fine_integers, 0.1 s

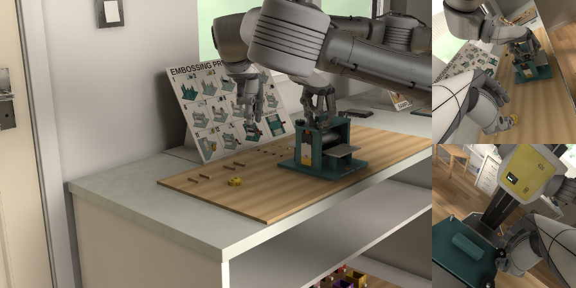R 530 80 913, 0 0 -100, -100 -6 0, 16, tips 16 34 134, 26 66 135, 7 65 135, -11 43 68. L 568 286 957, 0 0 -100, -50 87 0, 29, tips 15 -28 134, 25 -73 136, 7 -73 135, -11 -44 72. Base. Camera -282 1229 1281, 69 -67 -29, -70 -71 -3
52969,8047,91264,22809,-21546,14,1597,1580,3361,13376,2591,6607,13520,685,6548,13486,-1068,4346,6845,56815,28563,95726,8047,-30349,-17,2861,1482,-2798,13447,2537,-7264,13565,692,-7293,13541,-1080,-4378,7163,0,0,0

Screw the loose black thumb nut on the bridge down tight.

52935,7944,91367,19749,-24383,99,97,1680,4962,12875,2469,5711,13231,634,5812,13193,-1068,4346,6551,56808,28578,95732,8051,-30352,-29,2848,1464,-2801,13446,2536,-7268,13563,694,-7298,13538,-1079,-4378,7173,2,7,3
